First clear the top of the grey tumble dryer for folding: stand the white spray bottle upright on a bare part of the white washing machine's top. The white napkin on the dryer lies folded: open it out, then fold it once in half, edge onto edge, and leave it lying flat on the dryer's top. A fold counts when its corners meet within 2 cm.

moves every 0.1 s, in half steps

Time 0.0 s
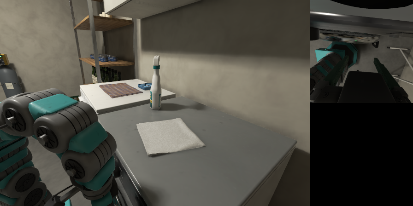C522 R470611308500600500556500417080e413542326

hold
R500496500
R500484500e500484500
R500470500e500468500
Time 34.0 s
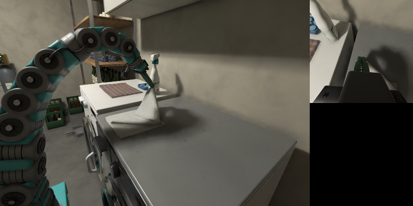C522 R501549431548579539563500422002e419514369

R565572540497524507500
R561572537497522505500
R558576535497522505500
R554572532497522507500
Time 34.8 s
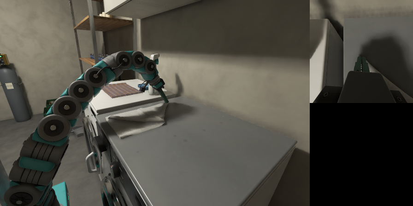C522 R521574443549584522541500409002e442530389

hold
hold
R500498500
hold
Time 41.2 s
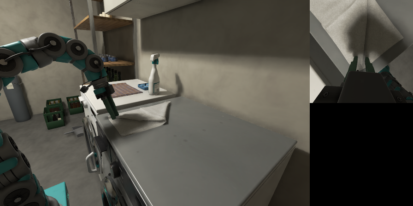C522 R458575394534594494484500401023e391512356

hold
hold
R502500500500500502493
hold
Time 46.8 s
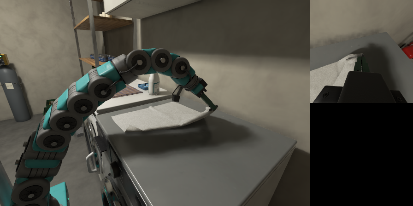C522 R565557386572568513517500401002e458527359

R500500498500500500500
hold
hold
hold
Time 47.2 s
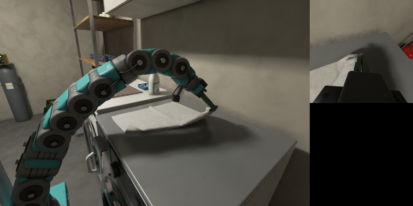C522 R565558386572568513517500401002e458527359

R502500498
R518516489500500502500
R539534480
R556550471498500502500
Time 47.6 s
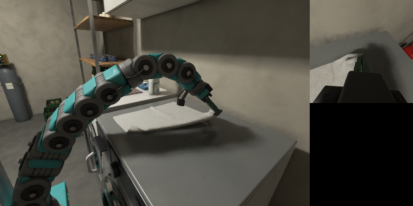C522 R569562384571569513517500402002e463530359

R560552468498500502500
R548546472
R533540480
R516518485
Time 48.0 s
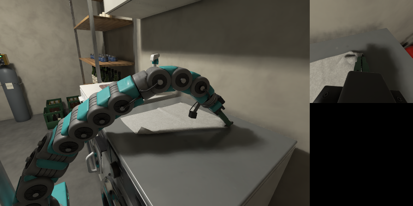C522 R581573378570570512517500401002e473538358

R503506493
R498500498
hold
hold
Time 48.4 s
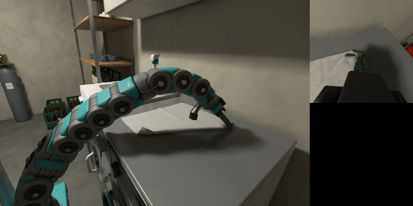C522 R581573378570570512517500401002e473538357

hold
hold
R498496500
R496496501
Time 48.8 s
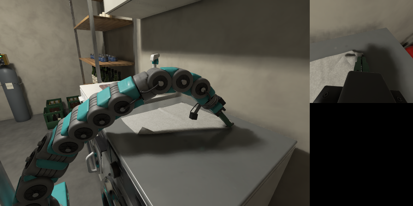C522 R581573378570570512517500401002e473538357

hold
hold
R500498498
R500496498504502499500
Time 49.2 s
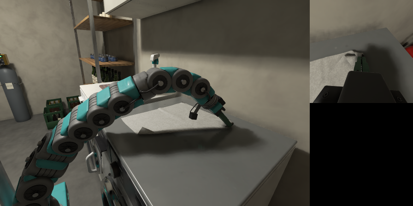C522 R581573378570570512517500401002e473538357

R496490499514512500500
R492482501527524502500
R490476502537534502500
R490474500545540501500
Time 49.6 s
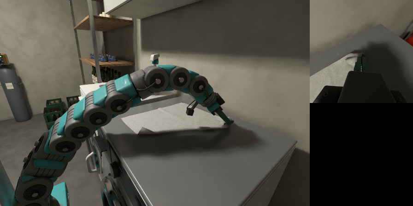C522 R579570378572568513497522403002e471536357

R490472500547544501500
R490474502547544501500
R494482501547542503500
R498486498549540504500
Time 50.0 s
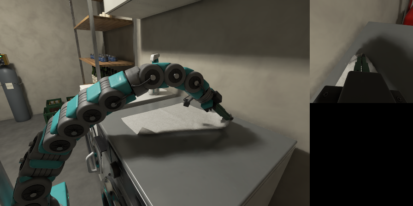C522 R578565379576564512467554423002e467533356

R501490496549540504500
R504492497549540504500e503510504
R506492497549540504500e503512504
R506496497547542505500
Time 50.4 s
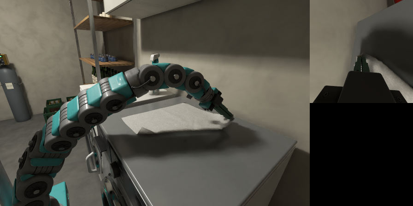C522 R579564378577562512446575461002e467535355

R503492493547542505500
R504492497549540504500
R506494497549540504500
R506496497549540504500
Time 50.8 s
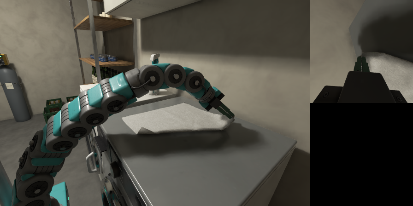C522 R580563378578561511439579502002e467535356

R507500495551540504500
R509504494552540506500
R512506498550538506500
R512510498550538506500
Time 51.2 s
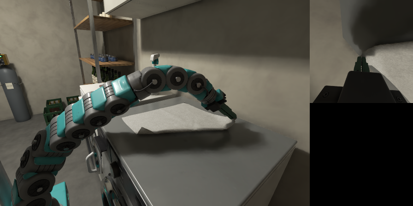C522 R583564377579560511444563554002e469538358

R512512496550538506500
R512510496548538507500
R510508496539532506500
R506508497529524503500
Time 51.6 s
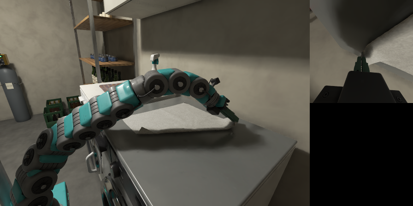C522 R585567377579560511458540581002e472543361

R502500498516514501500
R500498498
R500498500
hold
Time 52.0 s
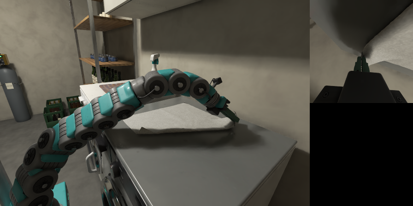C522 R585567376579560511463534586002e472544362

hold
R502506498501500496500
R506514499503498491500e493510483
R506516499503496491500e492518485
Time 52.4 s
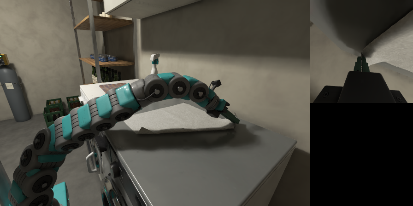C522 R586569377581557512463534586002e471545360

R508518499501498492500e494520491
R504512499e496514499
Re498506502
hold
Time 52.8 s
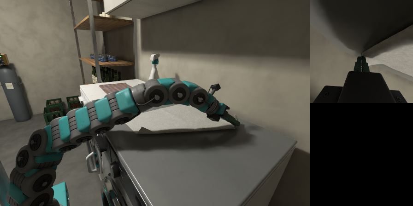C522 R587571377583555513463536586002e470547359

hold
hold
R500498498502500500520
hold
